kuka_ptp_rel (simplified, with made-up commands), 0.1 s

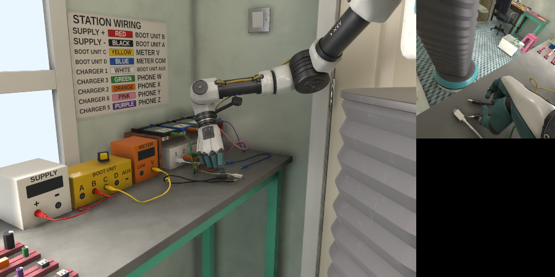R joints 1 52 78 81 -94 -80, 271 -491 37, -30 -10 -95, 24 96 -18, 7, tips 17 31 106, 18 63 108, 6 44 74, -10 40 66, -21 39 60. Torso joints 433. Base. Camera 494 458 361, -18 -96 -23, -98 18 0

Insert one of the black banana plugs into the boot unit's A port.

PTP_REL {A1 -0.09, A2 -0.68, A3 -0.79, A4 -0.69, A5 0.35, A6 -0.80}
GRIP(8.3)
SET_thumb({thumb_x 1.0, thumb_y -1.2, thumb_z 1.2})
SET_index({index_x 0.1, index_y 1.5, index_z 0.2})
